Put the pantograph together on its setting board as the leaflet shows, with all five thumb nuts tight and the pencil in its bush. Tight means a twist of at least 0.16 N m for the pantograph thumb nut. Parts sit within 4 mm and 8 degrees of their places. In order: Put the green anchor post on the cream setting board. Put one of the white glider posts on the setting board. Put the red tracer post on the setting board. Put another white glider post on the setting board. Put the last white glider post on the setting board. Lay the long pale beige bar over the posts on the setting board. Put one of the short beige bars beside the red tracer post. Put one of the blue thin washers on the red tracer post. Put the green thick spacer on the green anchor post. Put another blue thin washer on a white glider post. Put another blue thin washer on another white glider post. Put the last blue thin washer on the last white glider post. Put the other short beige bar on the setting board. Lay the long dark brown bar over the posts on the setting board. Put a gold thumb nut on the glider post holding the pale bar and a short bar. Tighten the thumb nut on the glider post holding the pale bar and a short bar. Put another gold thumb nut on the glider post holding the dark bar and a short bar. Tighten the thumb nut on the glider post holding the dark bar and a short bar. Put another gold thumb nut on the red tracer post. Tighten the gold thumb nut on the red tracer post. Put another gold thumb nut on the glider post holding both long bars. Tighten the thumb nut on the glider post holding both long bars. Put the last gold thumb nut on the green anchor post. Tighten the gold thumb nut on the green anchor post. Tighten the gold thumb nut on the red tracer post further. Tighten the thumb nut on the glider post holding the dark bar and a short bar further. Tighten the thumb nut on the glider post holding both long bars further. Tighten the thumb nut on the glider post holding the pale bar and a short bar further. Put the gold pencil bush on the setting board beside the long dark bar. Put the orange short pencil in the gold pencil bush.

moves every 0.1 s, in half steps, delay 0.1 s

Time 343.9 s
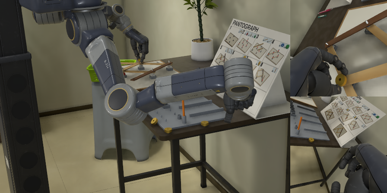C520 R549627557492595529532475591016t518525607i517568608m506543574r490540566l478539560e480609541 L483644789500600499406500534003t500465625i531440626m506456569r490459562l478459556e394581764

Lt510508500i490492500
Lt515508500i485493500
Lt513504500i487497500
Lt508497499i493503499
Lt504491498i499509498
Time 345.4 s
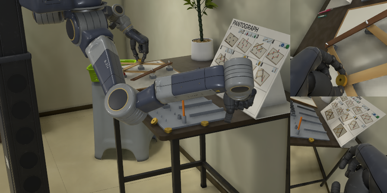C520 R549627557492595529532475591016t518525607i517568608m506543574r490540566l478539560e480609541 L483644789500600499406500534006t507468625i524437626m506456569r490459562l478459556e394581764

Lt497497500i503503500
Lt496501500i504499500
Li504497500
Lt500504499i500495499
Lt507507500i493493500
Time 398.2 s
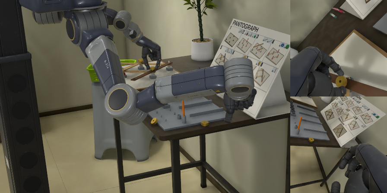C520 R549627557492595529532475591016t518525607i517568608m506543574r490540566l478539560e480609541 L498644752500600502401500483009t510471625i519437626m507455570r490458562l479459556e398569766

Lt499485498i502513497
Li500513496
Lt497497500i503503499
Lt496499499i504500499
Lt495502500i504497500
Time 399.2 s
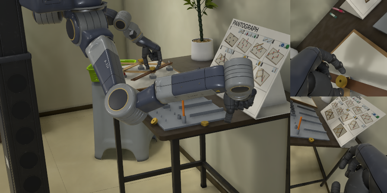C520 R549627557492595529532475591016t518525607i517568608m506543574r490540566l478539560e480609541 L498644752500600502401500483013t507473625i523434625m507455570r490458562l479459556e398569766

Lt506495499i495506499
Lt502488498i499512498
Lt501487498i501513498
Lt498489498
Lt498489497i503511497
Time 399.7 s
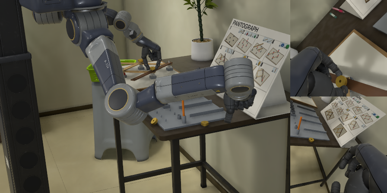C520 R549627557492595529532475591016t518525607i517568608m506543574r490540566l478539560e480609541 L498644752500600502401500483010t514471625i515436626m507455570r490458562l479459556e398569766

Lt497488497i504511497
Lt497487497i504512496
Lt497487498i504512497
Lt497486498i503513497
Lt498485498i503513497
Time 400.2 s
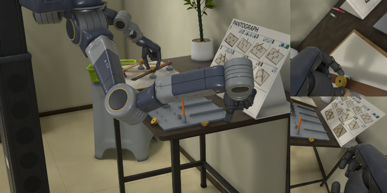C520 R549627557492595529532475591016t518525607i517568608m506543574r490540566l478539560e480609541 L498644752500600502401500483008t508470625i521438626m507455570r490458562l479459556e398569766

Lt500485498i502513497
hold
Lt496498500i503501500
Lt495502500i504498500
Lt497503500i503496500
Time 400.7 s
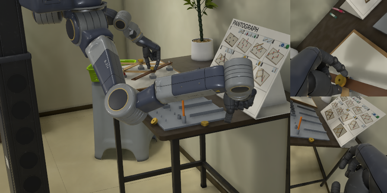C520 R549627557492595529532475591016t518525607i517568608m506543574r490540566l478539560e480609541 L498644752500600502401500483002t501466625i528443626m507455570r490458562l479459556e398569766

Lt502505500i498493500
Lt509507500i491492500
Lt514508500i487493500
Lt513504499i489497499
Lt508498499i494503499
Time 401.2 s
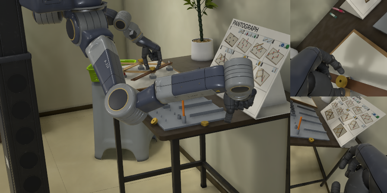C520 R549627557492595529532475591016t518525607i517568608m506543574r490540566l478539560e480609541 L498644752500600502401500483014t509474625i520433626m507455570r490458562l479459556e398569766

Lt503491498i498509498
Lt501488498i500512498
Lt499489498i501512498
Lt498489498i502511498
Li504511497
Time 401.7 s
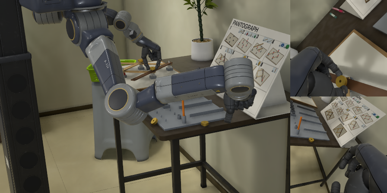C520 R549627557492595529532475591016t518525607i517568608m506543574r490540566l478539560e480609541 L498644752500600502401500483010t513471625i515437626m507455570r490458562l479459556e398569766

Lt497488498i504512497
Lt497487497i504512496
Lt497486498i503513497
Lt498485498i503513497
Lt500485498i502513497
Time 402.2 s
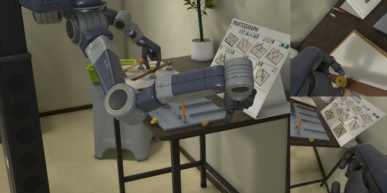C520 R549627557492595529532475591016t518525607i517568608m506543574r490540566l478539560e480609541 L498644752500600502401500483007t506470625i522439626m507455570r490458562l479459556e398569766

hold
Lt497497500i503502500
Lt496500500i504499500
Lt496501500i505498500
Lt500504499i501496499
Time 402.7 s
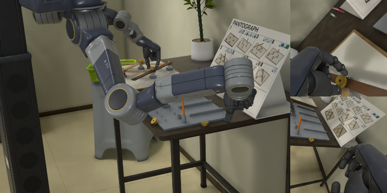C520 R549627557492595529532475591016t518525607i517568608m506543574r490540566l478539560e480609541 L498644752500600502401500483003t500467625i529442626m507455570r490458562l479459556e398569766

Lt506507500i494493500
Lt513508500i488492500
Lt514507500i487494500
Lt510501499i491500499
Lt505494499i496507499
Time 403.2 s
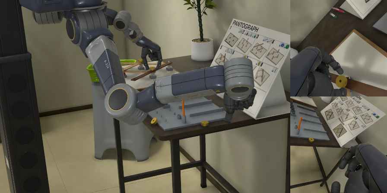C520 R549627557492595529532475591016t518525607i517568608m506543574r490540566l478539560e480609541 L498644752500600502401500483016t512475625i518433626m507455570r490458562l479459556e398569766

Lt502488498i500512498
Lt499488498i501513498
Lt498489498i502511497
Lt498489498i503511497
Lt498488498i504511497
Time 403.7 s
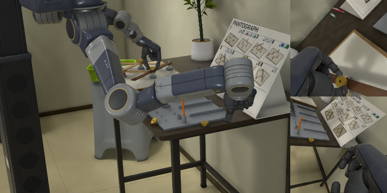C520 R549627557492595529532475591016t518525607i517568608m506543574r490540566l478539560e480609541 L498644752500600502401500483010t513471625i516437626m507455570r490458562l479459556e398569766

Lt497487498i504511497
Lt497486498i504512497
Lt497486498i503513497
Lt499485498i502513497
Li501513497
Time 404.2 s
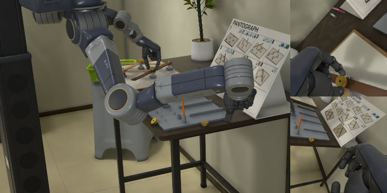C520 R549627557492595529532475591016t518525607i517568608m506543574r490540566l478539560e480609541 L498644752500600502401500483006t505469625i524440626m507455570r490458562l479459556e398569766

Lt497496500i503503500
Lt496499500i503500500
Lt496501499i504497499
Lt498502499i502496499
Lt504506500i497494500
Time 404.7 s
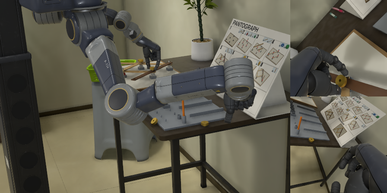C520 R549627557492595529532475591016t518525607i517568608m506543574r490540566l478539560e480609541 L498644752500600502401500483003t499466625i529442626m507455570r490458562l479459556e398569766

Lt510508500i490492500
Lt514508500i486494500
Lt512503500i489498500
Lt507497499i494504499
Lt503490498i499510498
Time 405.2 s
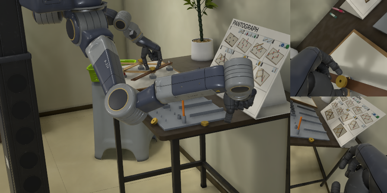C520 R549627557492595529532475591016t518525607i517568608m506543574r490540566l478539560e480609541 L498644752500600502401500483015t513474625i516433626m507455570r490458562l479459556e398569766

Lt502487498i501513498
Lt499489498i502512498
Lt498489498
Lt497488498i503511497
Lt497488498i504512497
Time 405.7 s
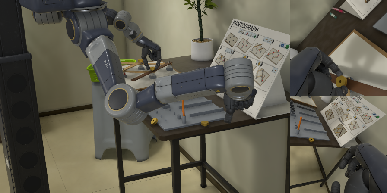C520 R549627557492595529532475591016t518525607i517568608m506543574r490540566l478539560e480609541 L498644752500600502401500483010t513471625i516437626m507455570r490458562l479459556e398569766

Lt497487497i505512496
Lt497486497i504513496
Lt498485498i503513497
Li502513497
Lt501486498
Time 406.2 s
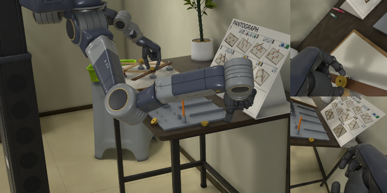C520 R549627557492595529532475591016t518525607i517568608m506543574r490540566l478539560e480609541 L498644752500600502401500483006t504468625i525440626m507455570r490458562l479459556e398569766

Lt497497500i503502500
Lt496501500i504498500
Lt497502500
Lt501504500i499495500
Lt508507500i493493500
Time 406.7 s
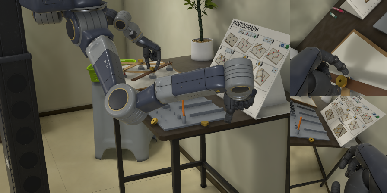C520 R549627557492595529532475591016t518525607i517568608m506543574r490540566l478539560e480609541 L498644752500600502401500483004t499467625i531441626m507455570r490458562l479459556e398569766

Lt513508500i487492500
Lt513506500i487495500
Lt508500499i492501499
Lt504492498i497508498
Lt502487498i501513498
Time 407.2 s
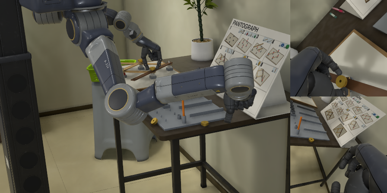C520 R549627557492595529532475591016t518525607i517568608m506543574r490540566l478539560e480609541 L498644752500600502401500483014t514474625i516434626m507455570r490458562l479459556e398569766

Lt499488498i501512498
Li502512497
Lt498489498i503511497
Lt498488498i504512497
Lt497487498i505512497
